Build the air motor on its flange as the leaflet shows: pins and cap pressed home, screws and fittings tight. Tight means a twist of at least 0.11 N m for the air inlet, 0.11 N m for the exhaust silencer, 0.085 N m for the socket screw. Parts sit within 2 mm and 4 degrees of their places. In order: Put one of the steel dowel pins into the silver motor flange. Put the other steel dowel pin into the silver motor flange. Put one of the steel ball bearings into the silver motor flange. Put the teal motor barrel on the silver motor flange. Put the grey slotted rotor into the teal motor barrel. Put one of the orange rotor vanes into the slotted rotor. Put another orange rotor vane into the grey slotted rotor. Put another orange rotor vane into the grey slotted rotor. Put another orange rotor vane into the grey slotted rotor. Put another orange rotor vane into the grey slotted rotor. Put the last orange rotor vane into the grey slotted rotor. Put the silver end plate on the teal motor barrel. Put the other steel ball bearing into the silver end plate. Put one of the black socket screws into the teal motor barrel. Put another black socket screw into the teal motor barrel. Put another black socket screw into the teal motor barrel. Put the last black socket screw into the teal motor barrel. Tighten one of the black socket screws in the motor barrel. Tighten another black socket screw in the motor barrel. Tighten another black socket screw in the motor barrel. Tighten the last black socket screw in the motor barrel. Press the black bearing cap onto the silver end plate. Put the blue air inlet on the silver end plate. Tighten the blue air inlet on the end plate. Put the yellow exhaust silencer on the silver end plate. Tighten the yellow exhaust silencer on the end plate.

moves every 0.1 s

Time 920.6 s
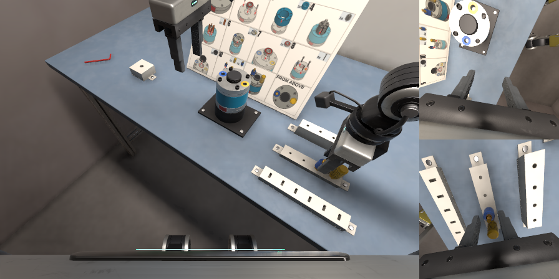C557 R568600297500600500558500581037e627535256 L487563341501600500449501414056e427514306 E500557

R499508499500500500503 L457498493500498501500
R499506500 L457498494499497501500
R499505501500500500495 L456497495499497500500
R499504500 L455496495500498500500
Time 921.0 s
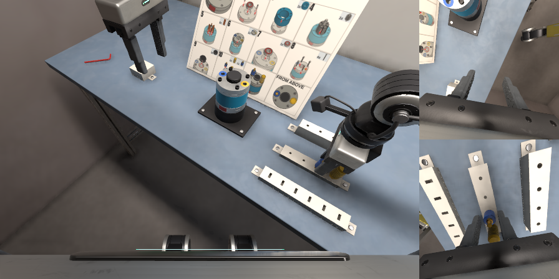C557 R568602297500600500558500581035e627536257 L468562338500600500452501412056e410514299 E500557

R500503500 L454495494500498500505
L454496493499498500500
L456497493499497501500e472499477
L464498495
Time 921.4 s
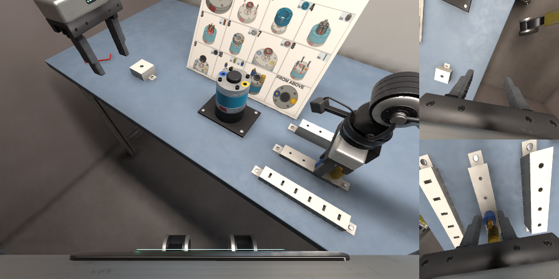C557 R568603297500600500558500581035e627536257 L448560336500600500456500410061e396515289 E500557

L473497496500499500500
L482497498500499500500
L489498499500499500503
L495500500
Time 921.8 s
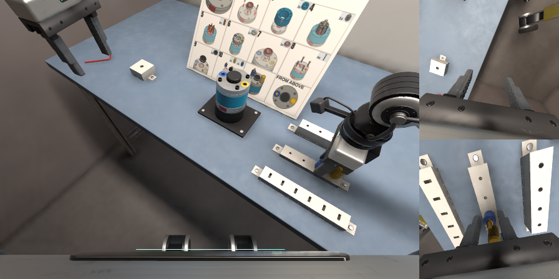C557 R568603297500600500558500581035e627536257 L441559335501600500457500410064e391515284 E500557

L499500500500500501495
hold
hold
hold
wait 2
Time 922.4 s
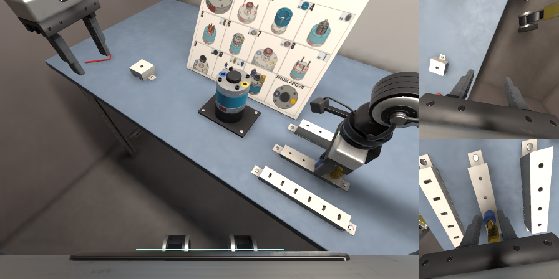C557 R568603297500600500558500581035e627536257 L441559335500600500457500410059e391515284 E500557

R500500500500500500492
hold
R500500500500500500492
hold
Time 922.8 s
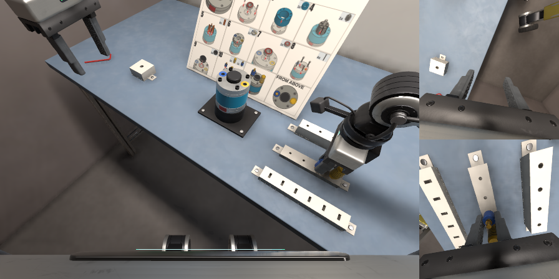C557 R568603297500600500558500581022e627536257 L441559335500600500457500410059e391515284 E500557

R500501500500500500492
hold
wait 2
R500498499
R501494499
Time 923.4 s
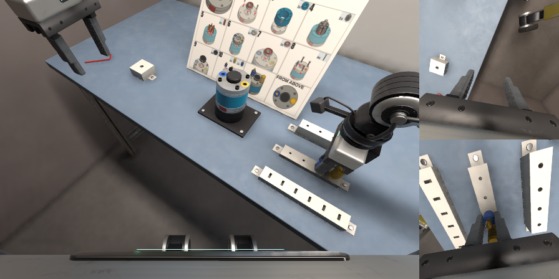C557 R568603297500600500558500581022e627536257 L441559335500600500456500410059e391515284 E500557

R500488500
R500482500
R499477502
R497473505
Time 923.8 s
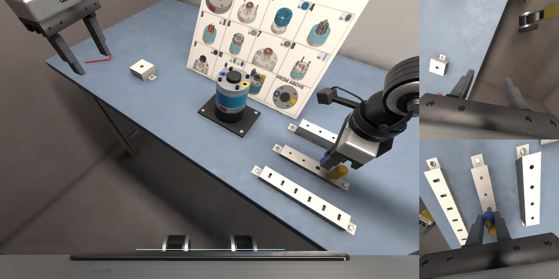C557 R568595297500600500558500581022e627534257 L441559335500600500456500410059e391515284 E500557

R490471510500499500500
R483471515500498500500
R480472517500497500500
R479472517500497500500
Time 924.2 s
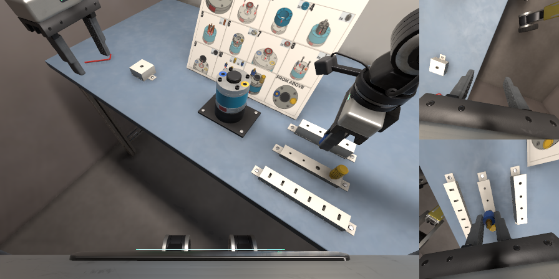C557 R562583303500600500556500583022e624533266 L441559335500600500457500410059e391515284 E500557

R479471518500497500500e483492532
R478471520500498500500
R477471520500498500500
R476473520500497500500
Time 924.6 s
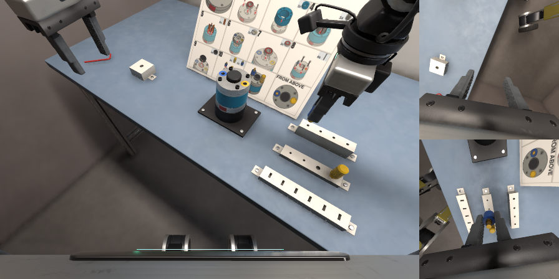C557 R552569311500600500553500585022e616529280 L441559335500600500457500410059e391515284 E500557

R473478523500497500500e475488530
R470483526500498500500e472482528 Le500499500
R470489527501498500500
R471494528501498500500
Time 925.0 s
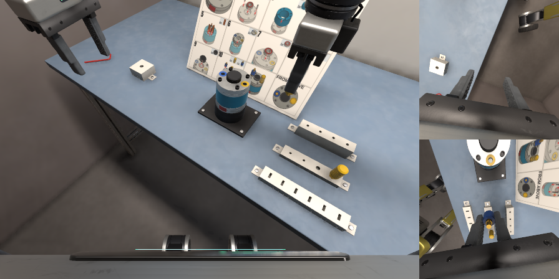C557 R539562322500600499550500587022e603523293 L441559335500600500457500410059e391515284 E500557

R471498528500498500500 L500500500
R470501528501498500500
R469502528501498501500
R468502527501498501500
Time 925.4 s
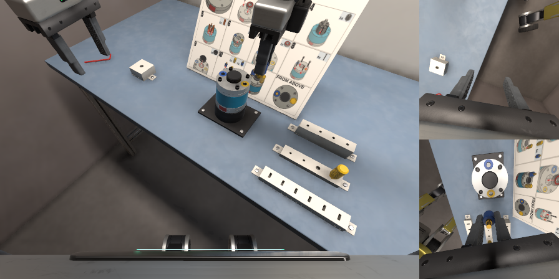C557 R526561334500600499547501588022e589522302 L441559335500600500457500410059e391515284 E500557

R469501527501498500500
R470500527501498500500
R473501524501498500500
R478503520
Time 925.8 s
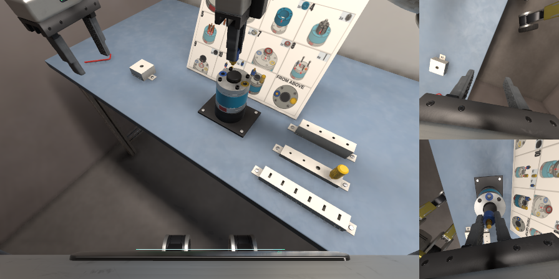C557 R513562346500600499544500590022e572521307 L441559335500600500457500410059e391515284 E500557

R486509513
R494513506500499501500
R499512501
R501507499500500500500
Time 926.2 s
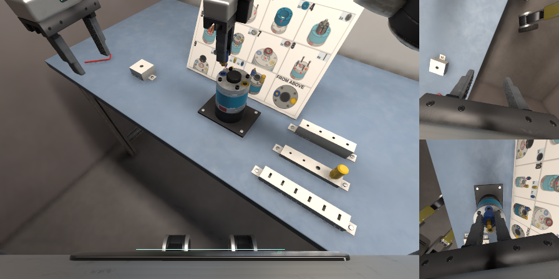C557 R509566349499600500543501590022e568523308 L441559335500600500456500410059e391515284 E500557

R500504499
hold
R500500500
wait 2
R500500500
R501501500
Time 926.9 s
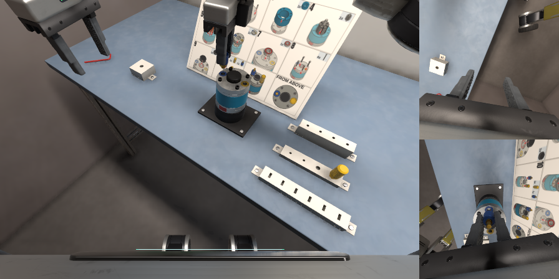C557 R509567349500600500543500590022e568523308 L441559335500600500457500410059e391515284 E500557

R501503500
R500504500
R500504500
R500504499
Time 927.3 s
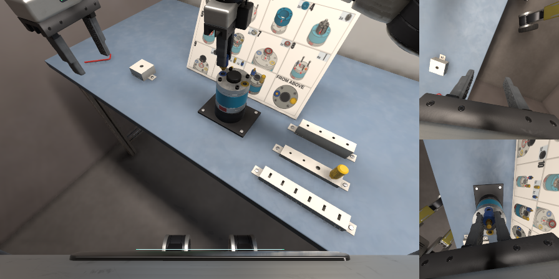C557 R509569349500600500543500590022e568524308 L441559335500600500457500410059e391515284 E500557

R500504499
R500503500
R500502500
R501502500
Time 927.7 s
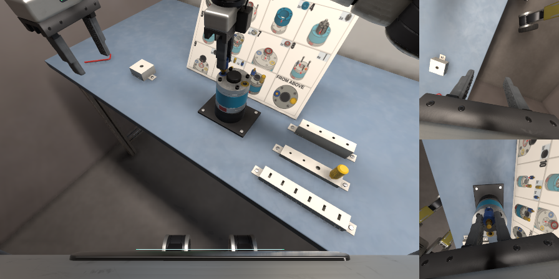C557 R509570349500600500543500590022e568525308 L441559335500600500457500410059e391515284 E500557

hold
R500500500
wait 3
R500500500
R500501500
hold
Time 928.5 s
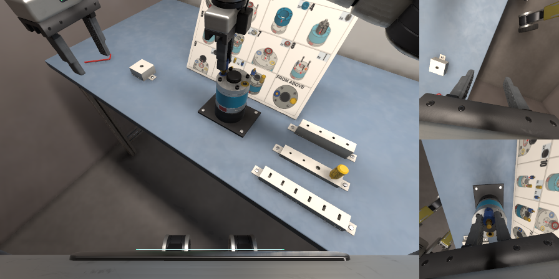C557 R510571349500600500543500590022e569525308 L441559335500600500457500410059e391515284 E500557

R500502500
hold
R500501499
R500501499
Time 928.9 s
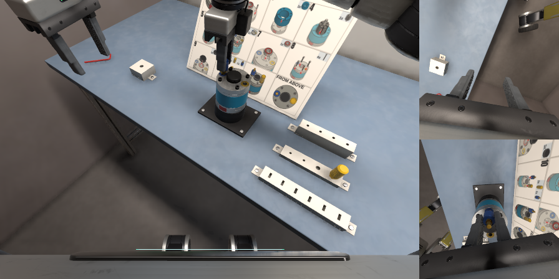C557 R509571348500600500543500590022e569525308 L441559335500600500456500410059e391515284 E500557

R500502500
hold
R500502500
hold
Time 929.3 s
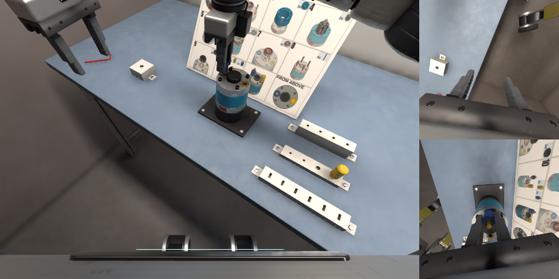C557 R509572349500600500543500590022e569526308 L441559335500600500457500410059e391515284 E500557

R500501500
R500501500
hold
R500502501
R500503501
R500500500
hold
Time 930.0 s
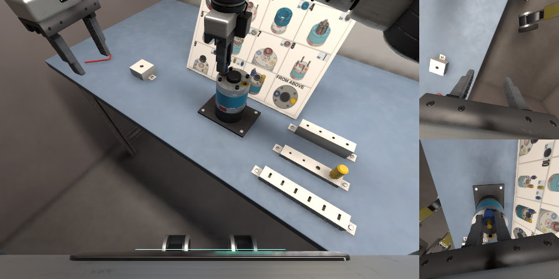C557 R509572349500600500543500590022e569526308 L441559335500600500456500410059e391515284 E500557

hold
hold
hold
hold
R500500500500500500505
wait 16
R500500500500503500500
R500500500500510500500
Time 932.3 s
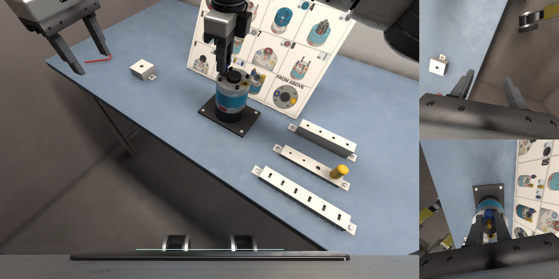C557 R509572349500600500547500588022e569526308 L441559335500600500456500410059e391515284 E500557

R500500500500514500500
R500500500500515500500
R500500500500515500500
R500500500500515500500
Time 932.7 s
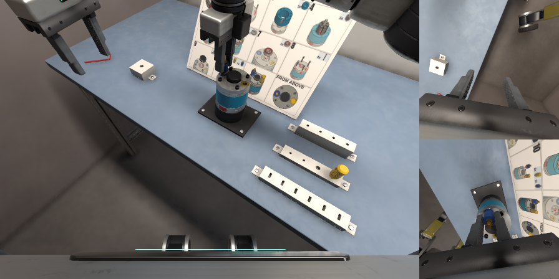C557 R509572349500600500566501575022e569526308 L441559335500600500457500410059e391515284 E500557

R500500500500515500500
R500500500500516500500
R500500500500516500500
R500500500500515500500
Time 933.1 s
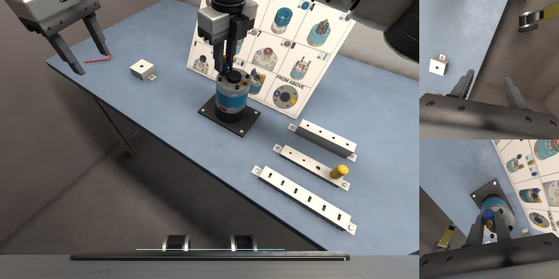C557 R509572349500600500582501558022e569526308 L441559335500600500457500410059e391515284 E500557

R500500500500515500500
R500500500500515500500
R500500500500515500500
R500500500500515500500
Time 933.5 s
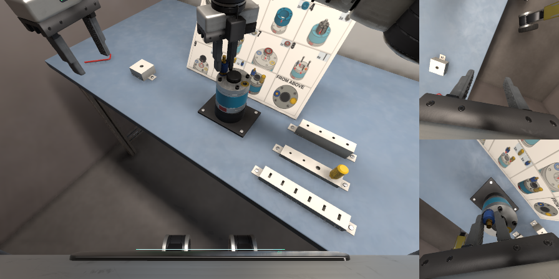C557 R509572349499600500593501537022e569526308 L441559335500600500456500410059e391515284 E500557

R500500500500515500500
R500500500500515500500
R500500500500515500500
R500500500500515500500
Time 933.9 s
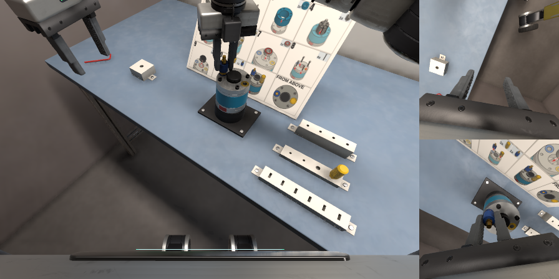C557 R509572349499600500599501515022e569526308 L441559335500600500456500410059e391515284 E500557

R500500500500511500500
R500500500500505500500
hold
hold
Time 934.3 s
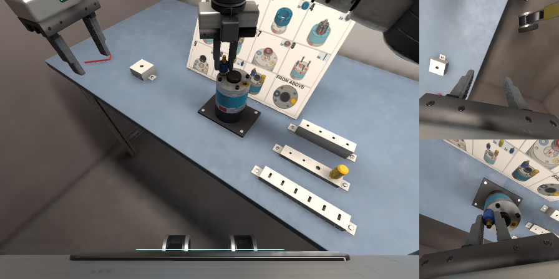C557 R509572349499600500600501507022e569526308 L441559335500600500456500410059e391515284 E500557

R500500500500509500500
R500500500500524500500
R500500500499534500500
R500500500499538500500
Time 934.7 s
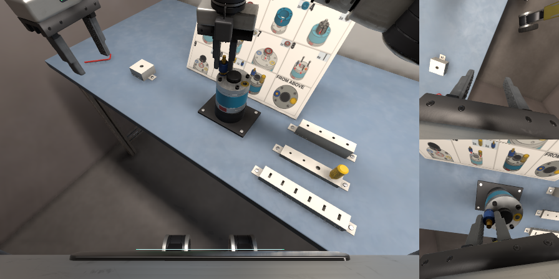C557 R509572349499600500595500470022e569526308 L441559335500600500457500410059e391515284 E500557

R500500500500539500500
R500500500500538500500
R500500500500538500500
R500500500500538499500
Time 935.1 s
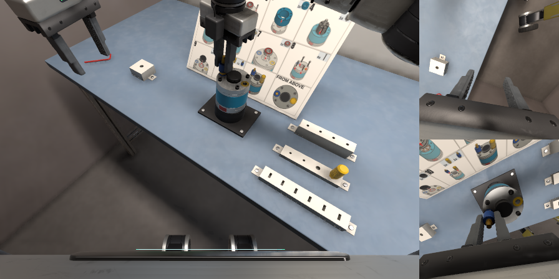C557 R509572349499600500563500422022e569527308 L441559335500600500456500410059e391515284 E500557

R500500500499538500500
R500500500500538500500
R500500500500538500500
R500500500500538500500
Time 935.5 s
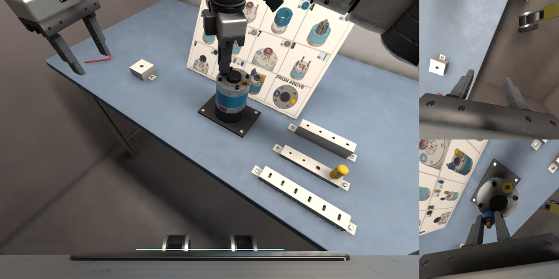C557 R509572349500600500510500400022e569527308 L441559335500600500456500410059e391515284 E500557

R500500500500530500500
R500500500499514500500
hold
R500500500500500500500
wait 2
R500500500500500500515
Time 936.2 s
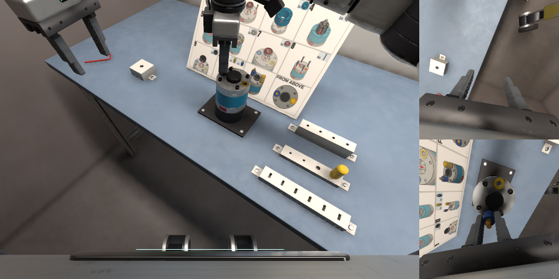C557 R509572349500600500490500400022e569527308 L441559335500600500457500410059e391515284 E500557

R500500500500500500513
hold
hold
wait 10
R500500500500493500500
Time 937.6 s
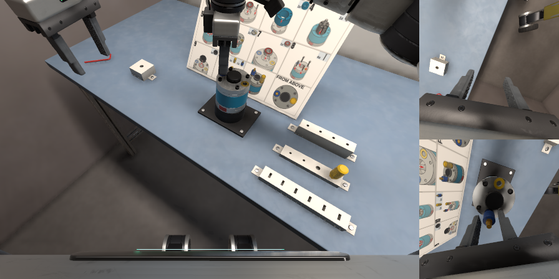C557 R509572349500600500490500400035e569527308 L441559335500600500456500410059e391515284 E500557

R500500500500481500500
R500500500500472500500
R500500500500470500500
R500500500500470500500
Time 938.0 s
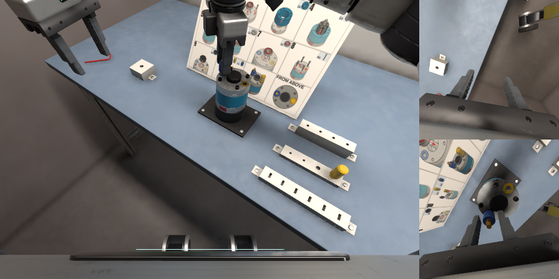C557 R509572349500600500526500404035e568527308 L441559335500600500457500410059e391515284 E500557

R500500500500469500500
R500500500500469500500
R500500500500470500500
R500500500500470500500
